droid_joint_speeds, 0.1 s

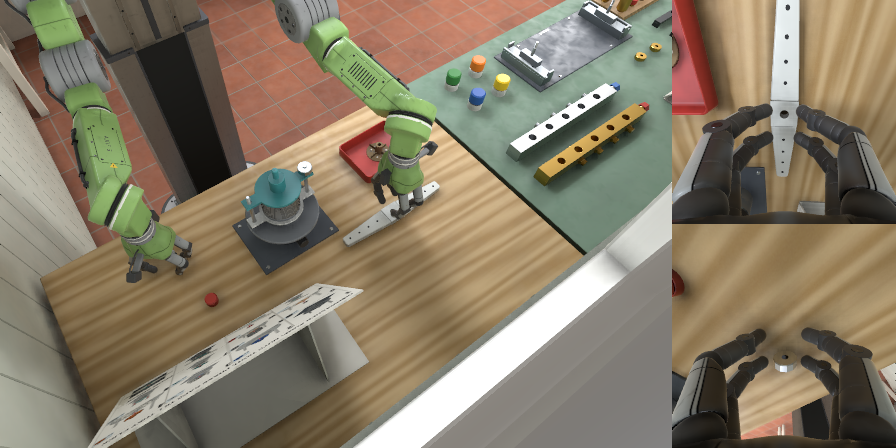R joints 10 -18 59 50 143 117 -99, 448 -253 19, -7 6 -100, -64 -77 0, 38, tips 19 -27 146, 18 27 147, -18 28 147, -18 -28 147. L joints 2 28 26 34 146 107 -36, 624 216 52, 0 0 -100, 100 0 0, 26, tips 18 21 147, 18 -21 147, -18 -21 147, -18 20 147. Torso joints 841. Base. Camera 1019 -218 901, -43 30 -85, 58 82 0

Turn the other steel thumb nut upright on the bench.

[0.00, 0.00, 0.00, 0.00, 0.00, 0.00, 0.00, 0.86, 0.000, 0.017, 0.000, 0.000, 0.000, 0.000, 0.000, -0.023, 0.000, 0.000, 0.025, 0.000, 0.00, 0.00, 0.00, 0.00, 0.00, 0.00, 0.00, 0.80, 0.000, 0.000, 0.000, 0.000, 0.000, 0.000, 0.000, 0.000, 0.000, 0.000, 0.000, 0.000, 0.000, 0.000, 0.000, 0.00]
